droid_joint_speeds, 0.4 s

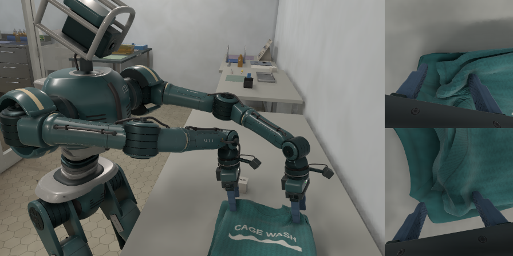R joints 90 -20 -108 56 88 -72 60, 474 172 891, 22 1 -98, 32 -95 6, 76. L joints 84 23 -95 46 87 -69 -154, 665 229 890, 21 -2 -98, 3 -100 3, 68. Torso joints 401. Base. Camera 789 -610 1468, -49 79 -37, 84 54 3

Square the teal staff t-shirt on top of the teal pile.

[0.04, 0.01, 0.03, 0.03, 0.01, -0.04, 0.01, 0.31, 0.03, 0.02, 0.01, 0.03, 0.00, -0.04, 0.01, 0.38, 0.000, 0.000, 0.000, 0.000]
